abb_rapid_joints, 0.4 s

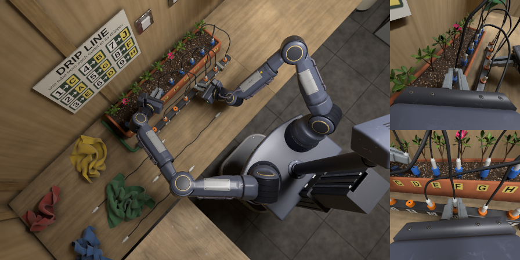R joints -4 59 29 104 -141 53 118, 599 34 79, 85 17 -50, 20 -98 0, 11. L joints 38 69 65 53 -22 59 -73, 698 195 140, 36 -79 -50, -91 -41 0, 11. Torso joints 507. Base. Camera 275 393 1307, 14 -15 -98, -72 -69 0
T_ROB_R: MoveAbsJ [-4.4,59.0,29.3,104.3,-141.3,52.9,118.4], vmax, fine, tool0;
T_ROB_R: g_MoveTo 10.6;
T_ROB_L: MoveAbsJ [37.8,68.8,64.8,53.0,-21.5,59.2,-73.4], vmax, fine, tool0;
T_ROB_L: g_MoveTo 10.6;
Set_torso [506.8];
Set_base [0.0,0.0,0.0];

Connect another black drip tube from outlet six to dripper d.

T_ROB_R: MoveAbsJ [-4.4,59.8,29.2,104.4,-142.1,53.4,119.0], vmax, fine, tool0;
T_ROB_R: g_MoveTo 0.0;
T_ROB_L: MoveAbsJ [37.9,69.2,64.6,53.3,-21.6,58.8,-73.6], vmax, fine, tool0;
T_ROB_L: g_MoveTo 0.0;
